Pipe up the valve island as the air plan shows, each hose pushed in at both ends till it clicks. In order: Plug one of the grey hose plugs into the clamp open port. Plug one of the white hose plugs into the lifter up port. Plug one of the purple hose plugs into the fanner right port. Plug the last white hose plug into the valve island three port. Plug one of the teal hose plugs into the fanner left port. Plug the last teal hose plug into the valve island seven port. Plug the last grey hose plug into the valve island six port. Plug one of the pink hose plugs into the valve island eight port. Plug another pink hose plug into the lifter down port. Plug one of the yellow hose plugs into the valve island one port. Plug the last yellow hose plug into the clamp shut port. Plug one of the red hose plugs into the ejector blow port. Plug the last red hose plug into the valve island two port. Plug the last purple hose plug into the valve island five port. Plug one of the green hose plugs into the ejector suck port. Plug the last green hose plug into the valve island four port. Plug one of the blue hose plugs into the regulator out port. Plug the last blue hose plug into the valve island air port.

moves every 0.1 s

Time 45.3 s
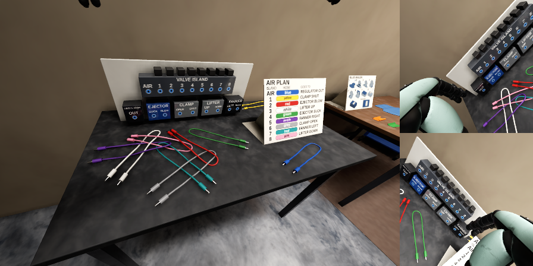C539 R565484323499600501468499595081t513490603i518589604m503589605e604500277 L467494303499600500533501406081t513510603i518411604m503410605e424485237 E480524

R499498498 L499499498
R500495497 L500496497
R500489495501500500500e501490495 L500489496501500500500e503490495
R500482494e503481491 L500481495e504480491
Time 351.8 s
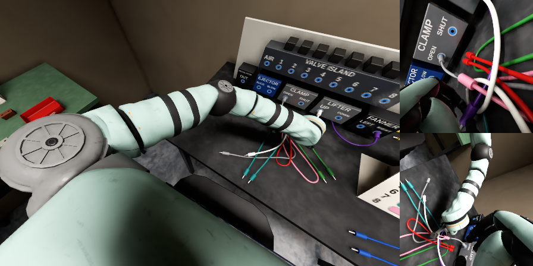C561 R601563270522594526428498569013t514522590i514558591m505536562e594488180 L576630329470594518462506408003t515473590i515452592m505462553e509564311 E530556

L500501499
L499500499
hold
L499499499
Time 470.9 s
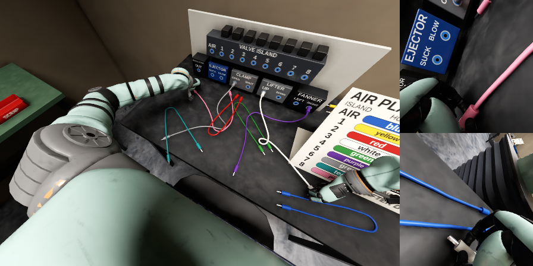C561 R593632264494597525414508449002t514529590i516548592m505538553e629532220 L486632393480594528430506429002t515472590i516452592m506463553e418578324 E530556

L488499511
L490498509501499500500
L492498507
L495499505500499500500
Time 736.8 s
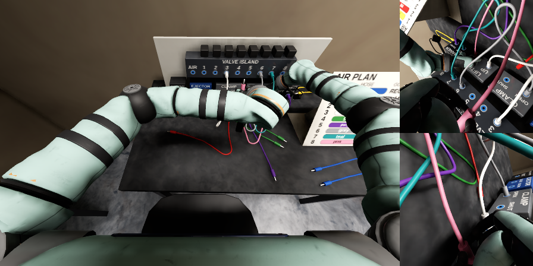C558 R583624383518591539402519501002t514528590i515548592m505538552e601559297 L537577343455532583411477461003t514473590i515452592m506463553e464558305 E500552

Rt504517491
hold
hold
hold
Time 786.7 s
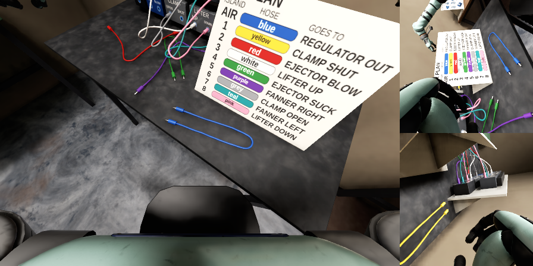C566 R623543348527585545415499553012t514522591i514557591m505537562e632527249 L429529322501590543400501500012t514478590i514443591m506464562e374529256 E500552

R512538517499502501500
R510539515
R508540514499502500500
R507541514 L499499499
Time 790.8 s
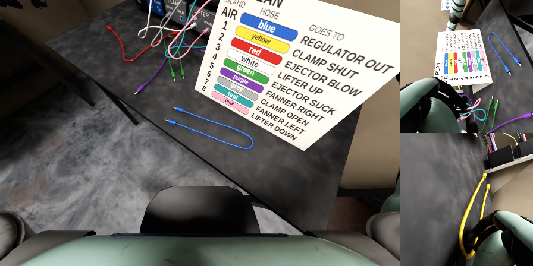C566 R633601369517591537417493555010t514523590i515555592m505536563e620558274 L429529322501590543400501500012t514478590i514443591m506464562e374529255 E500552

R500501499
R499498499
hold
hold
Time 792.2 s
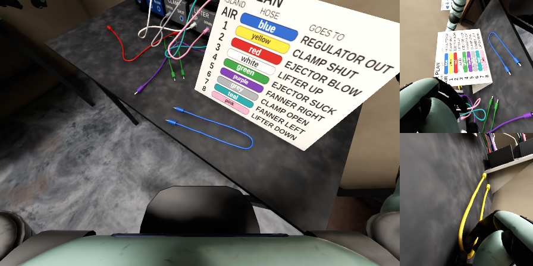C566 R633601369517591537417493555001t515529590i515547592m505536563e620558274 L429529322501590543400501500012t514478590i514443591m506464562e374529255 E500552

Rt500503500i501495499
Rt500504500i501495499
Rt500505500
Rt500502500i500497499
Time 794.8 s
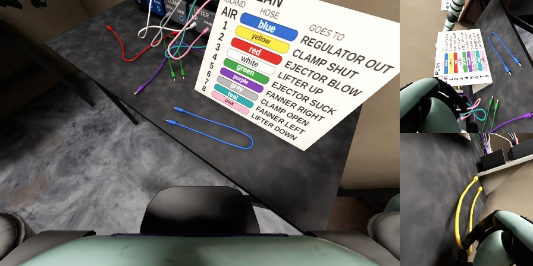C566 R633592368517591537416493554000t515531591i516544593m505538553e621554273 L429529322501590543400501500012t514478590i514443591m506464562e373529255 E500552

R496470496501500500500
R496467495
R496468494502500500500
R496468494
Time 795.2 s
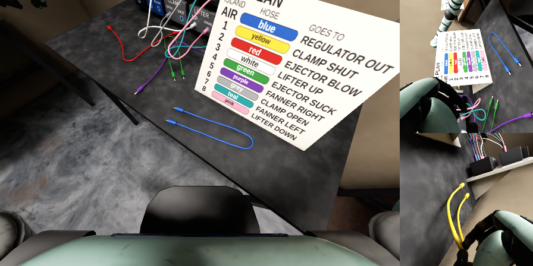C566 R631579367517590539416493554000t515531591i516544593m505538553e624549270 L429529322501590543400501500012t514478590i514443591m506464562e373529255 E500552

R496468494501500499500t501510494i502490493
R496469493501500499500t501509495i502491494
R496469492502500499500
R496469491
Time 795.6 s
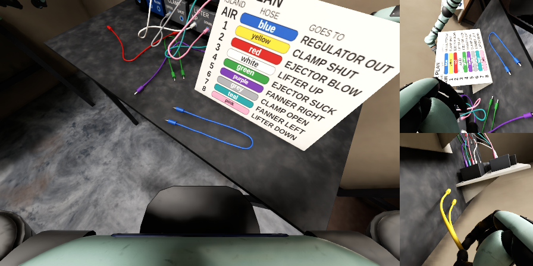C566 R630565365519589541416493554000t514531591i516544592m505538553e626543267 L429529322501590543400501500012t514478590i514443591m506464562e373529255 E500552

R495468491502501499500e503485494
R495468491e502484494
R495469490501500499500
R494470489502500499500
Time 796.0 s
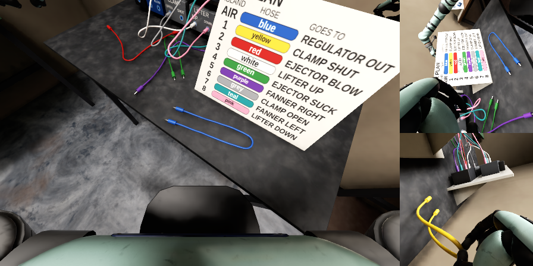C566 R628551361521588543417493555000t514531591i516544592m505538553e627536263 L429529322501590543400501500012t514478590i514443591m506464562e373529255 E500552

R494470489502501499500
R494470488
R494470487502501499500
R494471488
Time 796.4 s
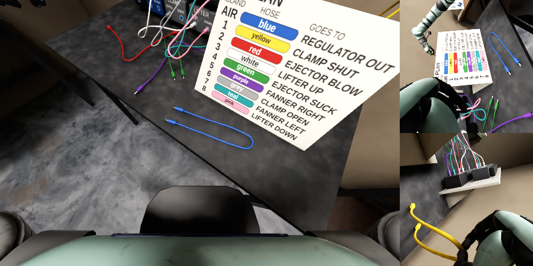C566 R625538356523586545418493556000t514531591i516544592m505538553e628531260 L429529322501590543400501500012t514478590i514443591m506464562e373529255 E500552

R495472488501500499500
R495475488501500499500
R495478488502501500500
R496482490
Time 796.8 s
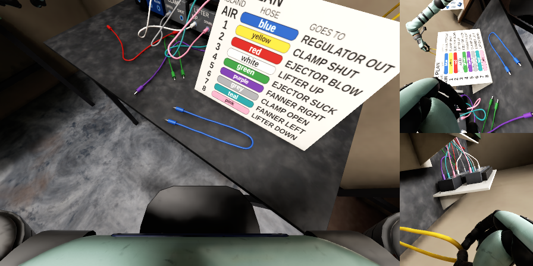C566 R623528351525585546418493557000t514531591i516544592m505538553e629527257 L429529322501590543400501500012t514478590i514443591m506464562e374529255 E500552

R497486492
R498492496
hold
hold
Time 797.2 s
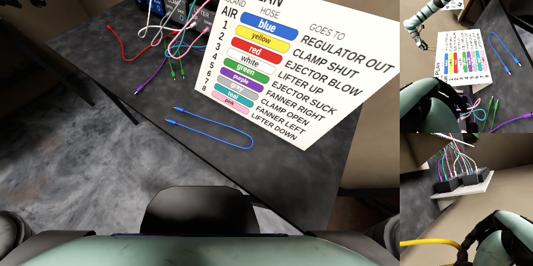C566 R622524350524585547418492557000t514531591i516544592m505538553e629525257 L429529322501590543400501500012t514478590i514443591m506464562e374529256 E500552

hold
hold
R500498498500500499500
hold
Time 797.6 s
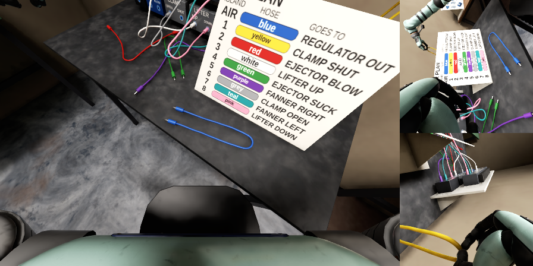C566 R623524350525585547418493557000t514531591i516544592m505538553e629525257 L429529322501590543400501500012t514478590i514443591m506464562e373529256 E500552

hold
hold
hold
hold
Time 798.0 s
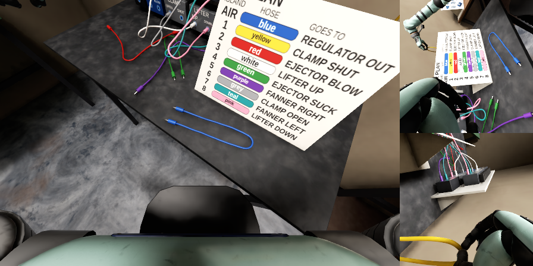C566 R623524350525585546418493557000t514531591i516544592m505538553e629525257 L429529322501590543400501500012t514478590i514443591m506464562e373529256 E500552

hold
hold
hold
hold
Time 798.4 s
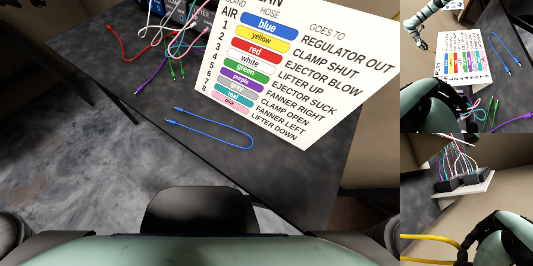C566 R623524350525585546418493557000t514531591i516544592m505538553e629525257 L429529322501590543400501500012t514478590i514443591m506464562e373529256 E500552

hold
hold
hold
hold
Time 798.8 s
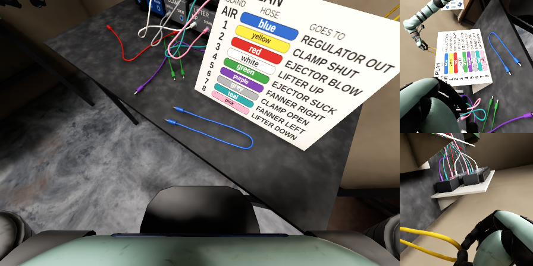C566 R623524350525585546418493557000t514531591i516544592m505538553e629525257 L429529322501590543400501500012t514478590i514443591m506464562e373529256 E500552

hold
hold
hold
hold
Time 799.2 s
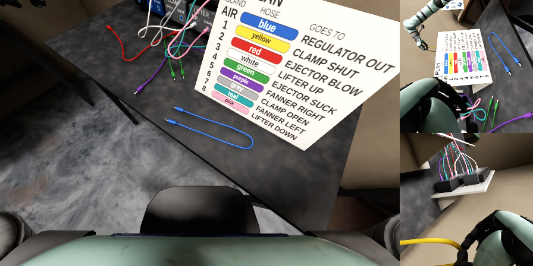C566 R623524350525585546418493557000t514531591i516544592m505538553e629525257 L429529322501590543400501500012t514478590i514443591m506464562e373529256 E500552

hold
hold
hold
hold
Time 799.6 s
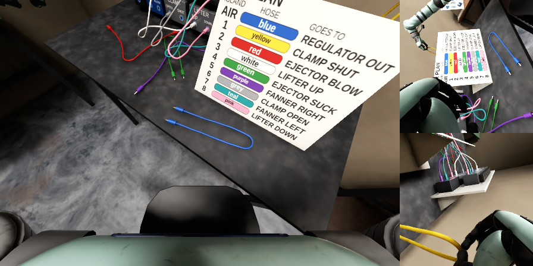C566 R623524350525585546418493557000t514531591i516544592m505538553e629525257 L429529322501590543400501500012t514478590i514443591m506464562e373529256 E500552

hold
hold
hold
hold
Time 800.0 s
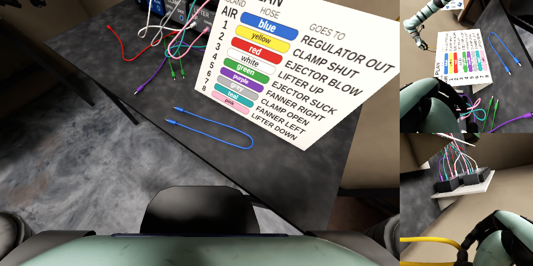C566 R623524350525585546418493557000t514531591i516544592m505538553e629525257 L429529322501590543400501500012t514478590i514443591m506464562e373529256 E500552

hold
hold
hold
hold
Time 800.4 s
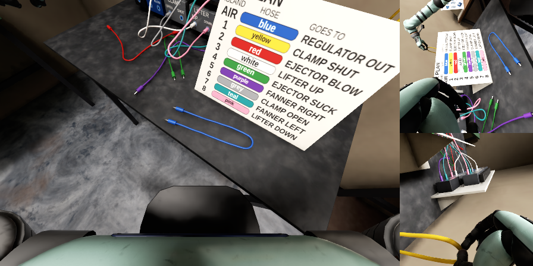C566 R623524350525585546418493557000t514531591i516544592m505538553e629525257 L429529322501590543400501500012t514478590i514443591m506464562e373529256 E500552

hold
hold
hold
hold
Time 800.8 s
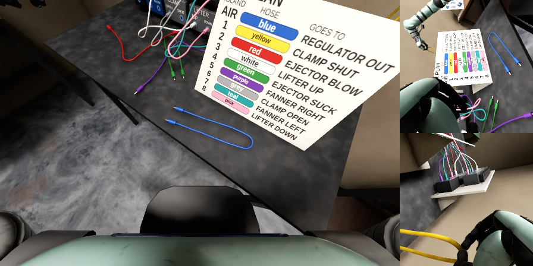C566 R623524350525585546418493557000t514531591i516544592m505538553e629525257 L429529322501590543400501500012t514478590i514443591m506464562e373529256 E500552

hold
hold
hold
R499493497501500500500e499498501 L500494498e500497502
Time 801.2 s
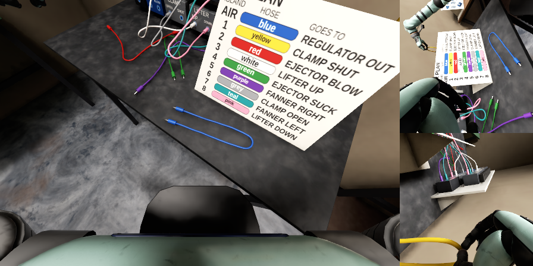C566 R623524350525585546418493557000t514531591i516544592m505538553e629525257 L429529322501590543400501500012t514478590i514443591m506464562e373529256 E500552

R499485496e498493502 L500486497501500500500e501490501
R500478496e497488505 L499478496e502485501
R500473496501500500500e495483507 L499474496e503482503
R500473498e494481507 L499474497e504480502
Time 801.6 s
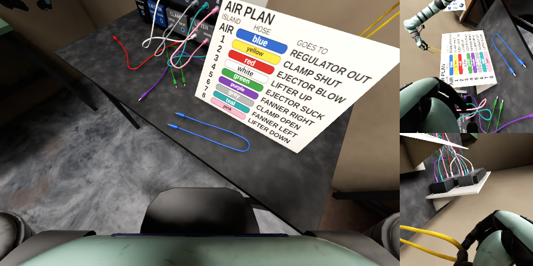C564 R623523353525584548418492557000t514531591i516544592m505538553e628528262 L429528325501590544400501500012t514478590i514443591m506464562e374531260 E500552

R499478499e494484507 L500479499e503481502
R499482500e495484505 L500482501e503483501
R500483501e495484504 L500483500e502484501
R500483500e495484504 L500482499e503485501
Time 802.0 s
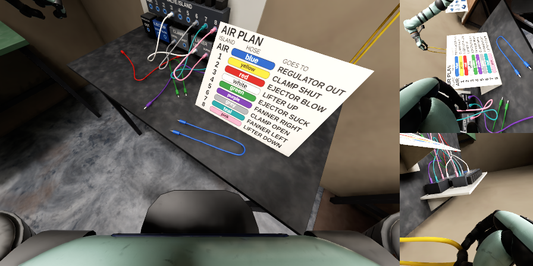C562 R623525359525584548418492557000t514531591i516544592m505538553e626531268 L429530331501590543400501500012t514478590i514443591m506464562e376532265 E500552

R499484499e495486504 L499484499e502485501
R499486499e495488504 L499487500e502487502
R499488500499500500500e495488504 L500488501e502487501
R499492500e496490503 L500492501e501489499
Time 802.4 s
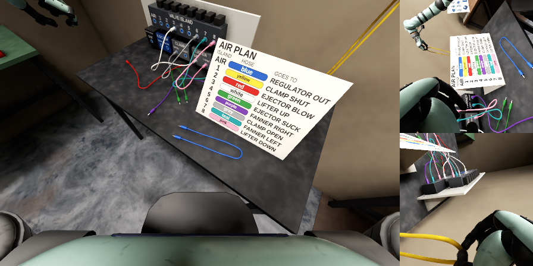C560 R623527363525584548418492557000t514531591i516544592m505538553e624532273 L429531335501590543400501500012t514478590i514443591m506464562e376533268 E500552

R500498500e498497503 L499498500499500500500e502496501
hold
hold
hold
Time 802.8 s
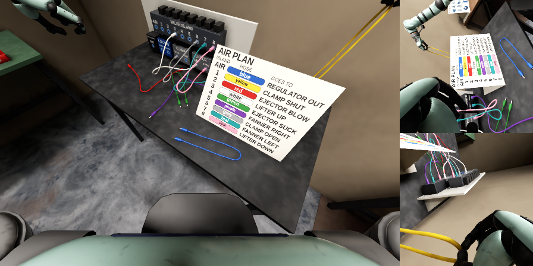C559 R623530365525585547418493557000t514531591i516544592m505538553e624535275 L429535337501591542400501500012t514478590i514443591m506464562e377535270 E500552

hold
hold
hold
R501497492500501500500
